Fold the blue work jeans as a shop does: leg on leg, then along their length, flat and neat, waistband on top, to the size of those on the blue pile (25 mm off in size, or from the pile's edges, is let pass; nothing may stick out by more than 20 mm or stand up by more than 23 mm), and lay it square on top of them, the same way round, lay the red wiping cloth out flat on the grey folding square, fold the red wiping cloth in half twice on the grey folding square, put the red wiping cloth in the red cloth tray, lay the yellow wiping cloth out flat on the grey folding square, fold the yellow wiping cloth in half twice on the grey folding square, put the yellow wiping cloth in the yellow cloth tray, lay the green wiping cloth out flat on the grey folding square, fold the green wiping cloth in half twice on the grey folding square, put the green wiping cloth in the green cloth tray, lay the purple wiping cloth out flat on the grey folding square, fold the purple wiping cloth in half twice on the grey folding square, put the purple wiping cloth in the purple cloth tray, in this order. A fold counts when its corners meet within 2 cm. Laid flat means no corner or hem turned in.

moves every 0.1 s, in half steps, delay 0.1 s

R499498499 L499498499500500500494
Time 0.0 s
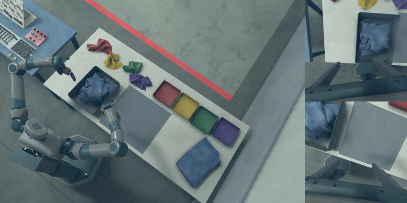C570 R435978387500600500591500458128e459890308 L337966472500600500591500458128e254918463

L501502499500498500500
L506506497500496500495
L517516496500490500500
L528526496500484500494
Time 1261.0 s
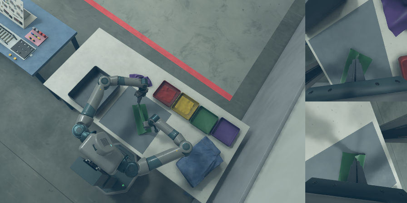C570 R507999375475597493407474475002e580946318 L490999439483593468570534562002e418941449

hold
R491496498500500497500 L493496499500504497500
R484492496 L486492495500508494500
R473486494501500493500 L474486493497518489500e469492510
R463482493502500491500 L464482492496524483500
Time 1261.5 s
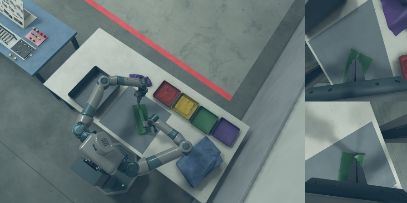C570 R505999375476597493406475475002e580945319 L489999438483593469573533560002e417941449

R456478489502500491500 L456478489496530480500
R451480488504500490500 L450480487496532478500
R454482488504500490500 L451482488498530479500
R456486489502500489500 L453486489498528479500
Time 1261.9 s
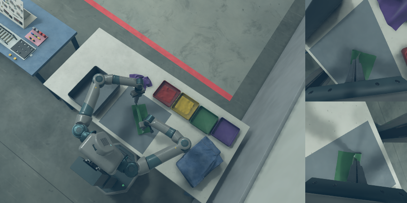C570 R499999374481598495405480475002e578943324 L482999437489594469584526547002e408939452

R458490489502500489500 L458490489499524480500
R460492491502500489500 L461492492499522480500
R461494492504500490500 L463494490499520483500
R461494492504500490500 L463496490499518483500
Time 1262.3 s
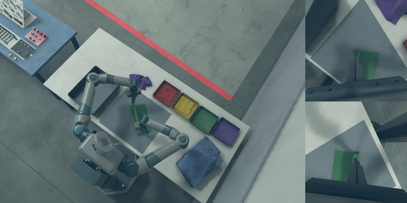C570 R493999373487599496404487475002e574941331 L476999436495595470592516536002e396939454

R464496492502500491500 L464498489499516486500
R467498492502500491500 L468498490501514487500
R473500491e475490534 L471500490500510492500
R477502493501500496500 L476500491500506494500e475500501
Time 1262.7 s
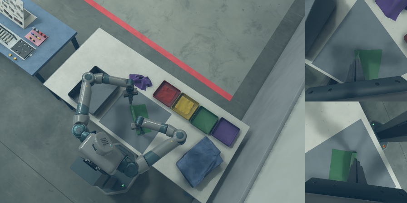C570 R487999372492600498404492474002e570939338 L470999435500595470596509527002e387940455

R478504494 L480504492
R481506494 L483506492
R484510494 L487510494
R491510495 L490508496
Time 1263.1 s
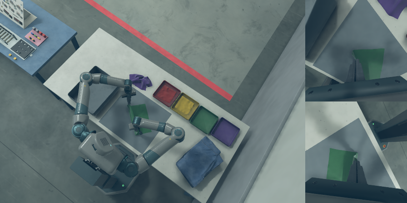C570 R484999371494600498404493474002e566938343 L467999434501595470596507526002e383940455

R500506497 L497504497
R507504498500500503500 L506502500500498503500
R518502501499500504500 L517500502500494506500
R528502502499500507500 L527500503499490510500
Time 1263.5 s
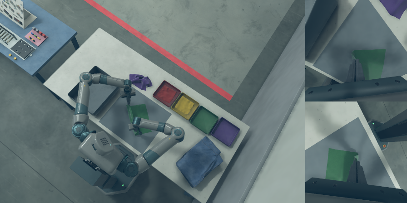C570 R484999371493600498404493474002e566939343 L467999434501595470596508526002e382940455

R537500504498500509500 L536500505499488513500
R543500507498500509500 L541500508501486514500
R544500508496500510500 L544498508502484515500
R544500508496500510500 L543498507501482517500
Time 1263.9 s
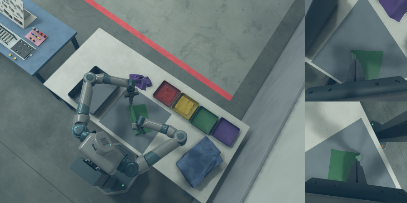C570 R489999372489599496404488474002e571940337 L472999435496595469593514533002e390940455

R540500507499500510500 L540498507501482517500
R537502507499500510500 L537502507501480517500
R534504507499500510500 L537506507504478517500
R534508507496500510500 L536510505502474518500
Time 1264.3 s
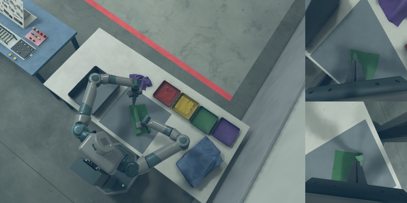C570 R496999373483598495405482475002e575941329 L479999436491594468588523542002e400940453

R534514507496500510500 L536514505504472520500
R534518507496500510500 L536516508504470520500
R533518506498500509500 L533516506504472520500
R529518504498500509500 L529516504505474518500
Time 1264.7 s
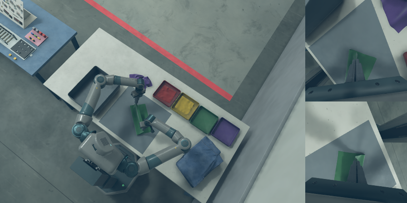C570 R501999375478597493406477475002e578944323 L485999438485594468578531555002e410941451

R521514500499500507500 L521512503505478515500
R516510501 L514510502503484511500
R507504501500500503500 Le527500492
R503502500
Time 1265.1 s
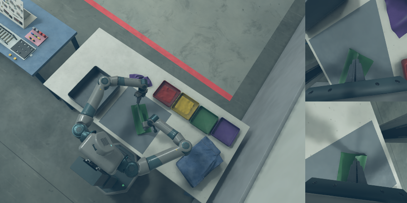C570 R505999375474596492407473475002e580946319 L488999438481593468568536564002e418942449

hold
hold
hold
hold
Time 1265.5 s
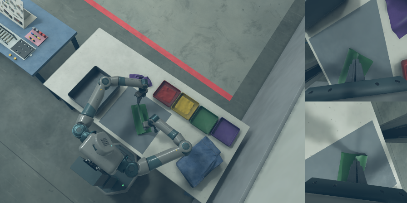C570 R505999375474596492407473475002e580947318 L489999438481593468567536564002e419941448

hold
R501502499 L503502500501496501500
R506504497500502503500 L508506500502494504500
R513510495499502504500 L518512498503490508500
R518516495 L528518496503488511500
R524522495499502507500 L537522496506484514500
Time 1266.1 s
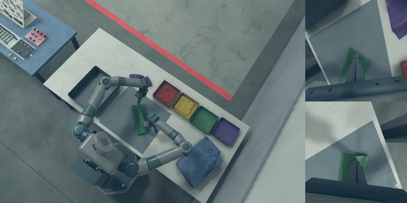C570 R506999375473596492407472476002e580948317 L490999439480593468565537566002e421942448

R528524496499504507500 L539526495505482515500
R529526494498504509500 L537526496505482515500
R527524495499504507500 L535526497506484514500
R522524496499502507500 L531524499506486514500
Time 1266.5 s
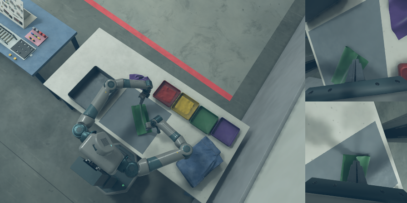C570 R511999374469595492408468478002e582951313 L496999438476592468556540572002e431946443

R520522499499502507500 L525524499505488513500
R517520502499502507500 L521522500505490513500
R517520502498500509500 L518520501503492511500
R514518502 L517518502503492511500
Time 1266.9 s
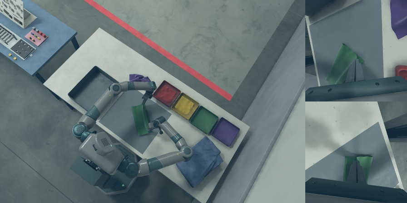C570 R514999374465593492409464479002e582954310 L500999438471590468548542577002e441950437

R513518501497500506500 L513518501503494508500
R507516501497500506500 L507516501503494508500
R503516500 L500514500
R499516499499500504500 L496514499503498506500
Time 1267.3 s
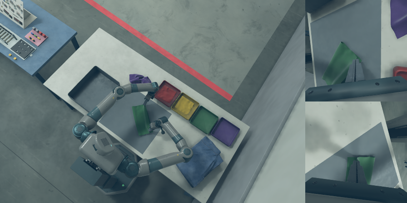C570 R517999374462592490411461479002e582957308 L503999439467589468542544579002e448954432

R496514499e497508503 L493514499504500504500
R494512500500500503500 L493512499
R494510500 L494508497
L496506499501500501500
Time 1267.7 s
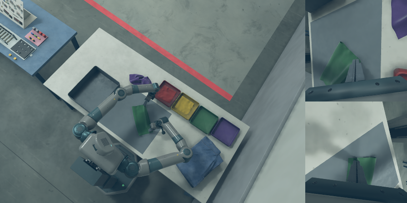C570 R517999374460591490411459479002e582958308 L503999439465589469541544580002e450956430

hold
R497500500
hold
hold
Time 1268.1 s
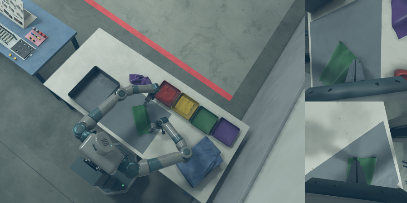C570 R516999375459591490412458479002e582959308 L503999439465589470540543581002e450956429

hold
hold
L494496497
hold
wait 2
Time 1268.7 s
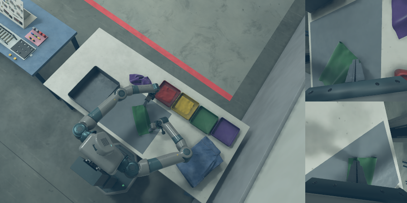C570 R516999375459591490412458479002e582959308 L503999439465589470540543581002e450956430

L496498499
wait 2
R499498499501500499514 L494500500501502496515
R500498500501500496508 L496500502502502491508
R500498500501500493500 L496500504505502483500
R503498500502500489497 L499500507506502476500
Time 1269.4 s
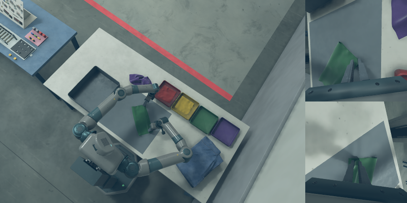C570 R517999375460591490411459479016e582958308 L503999439466589471541542581012e449955431

R504500501504500484504 L500500508507502469505
R504500501505500483504 L502500507510502466507
R504500501505504480500 L503500506514502470500e433470541
R506500500505506477500 L503498506520502472500
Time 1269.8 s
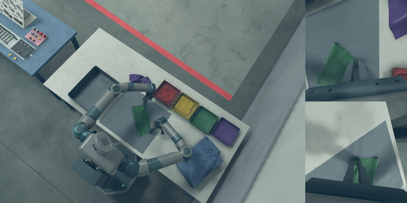C570 R517999375466594492409465479015e582957309 L503999440478594475548533581016e438952439

R506500500504510474500e495480523 L503500506524502476500
R509502502506512470500 L505500507529500477500
R510502501506512470500 L503502506529500480500
R510502501506512470503 L504502504526500483505
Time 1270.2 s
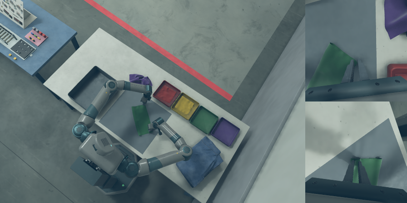C570 R519999375478598495404478482015e582954312 L504999441491599487552516584016e430946444

R510502501504514474500 L503500506521500486500
R509500502505514480500 L506500505515500489497
R507500501502516486500 L505498510511500491500
R507498498501516490500 L505500510508500494500
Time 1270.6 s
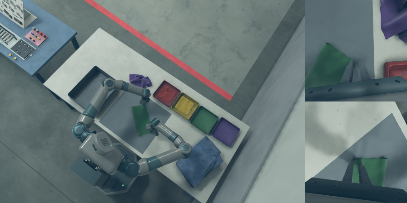C570 R520999375492600499401492489018e580952316 L505999442500600499553501585018e427942445

R507498498500516492500 L505500513507500495500
R507498498500516492505 L506498511506500497500
R506494497500518492500 L505494510
R504486498500524494505 L503486508501500499504
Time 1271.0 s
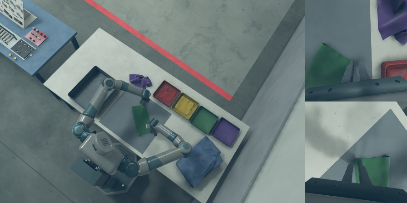C570 R522999375497600499400497497023e580952317 L506999444503600503553496585018e426942446

R503470494500530497500 L502472507496500502500
R501454493500536497506 L500458506493500505505e507484495
R501450493500536500500 L500452503493500505500
R500452494500530500500 L499456501493500505500
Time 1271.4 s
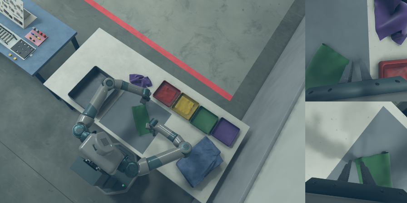C570 R523999375500600499401500512034e580951316 L507999446502600502553497585025e426940446

R500468494500520500500 L499468499
R500482497
hold
hold
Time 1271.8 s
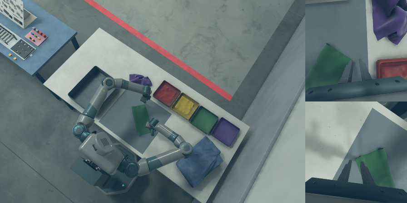C570 R523999374500600500403500525034e581948315 L507999446500600500553500585025e427938445

hold
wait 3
L500498500
hold
hold
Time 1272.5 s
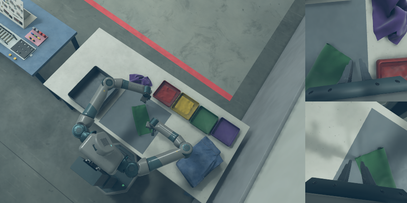C570 R523999374500600500403500525034e581948315 L507999446500600499553500585025e427937445

hold
L496498499500502500500
R497498497500502500500 L493498496500504500504
L488496495500508500500
R497498497500504500500 L485492492501512499500
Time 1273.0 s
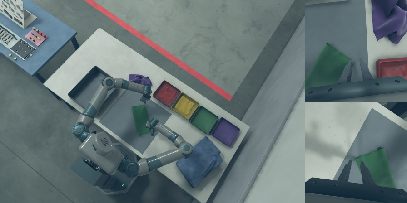C570 R523999374500600500403500526034e581948315 L507999446500600499554501584029e427938445

R499498499500504500500 L481490491501518499500
R499500499500504500500 L475488488500522500500
R500500497500504500500 L471488487500526500500
R497502497500506500500 L468486484500530500500
